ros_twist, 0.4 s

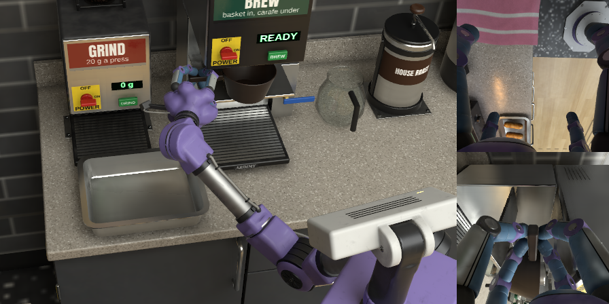R 723 -564 311, 42 -91 -6, -63 -33 71, 18, tips 0 -20 176, 18 3 174, 3 17 175, -18 -3 174. L 444 405 253, 0 0 -100, 0 -100 0, 195, tips 0 110 179, 110 0 179, 0 -110 179, -110 0 179. Camera -92 760 1498, 35 -65 -68, -85 -52 6

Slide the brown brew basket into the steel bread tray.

right_twist: {linear: {x: -0.007, y: 0.009, z: 0.007}, angular: {x: 0.00, y: 0.00, z: 0.00}}
right_gripper: {position: 0.003}
right_thumb: {thumb_x: 0.000, thumb_y: 0.000, thumb_z: 0.000}
right_index: {index_x: 0.000, index_y: -0.008, index_z: 0.000}
right_middle: {middle_x: -0.003, middle_y: 0.002, middle_z: 0.000}
right_ring: {ring_x: 0.000, ring_y: 0.007, ring_z: 0.000}
left_twist: {linear: {x: 0.000, y: 0.000, z: 0.000}, angular: {x: 0.00, y: 0.00, z: 0.00}}
left_gripper: {position: 0.195}
left_thumb: {thumb_x: 0.000, thumb_y: 0.000, thumb_z: 0.000}
left_index: {index_x: 0.000, index_y: 0.000, index_z: 0.000}
left_middle: {middle_x: 0.000, middle_y: 0.000, middle_z: 0.000}
left_ring: {ring_x: 0.000, ring_y: 0.000, ring_z: 0.000}
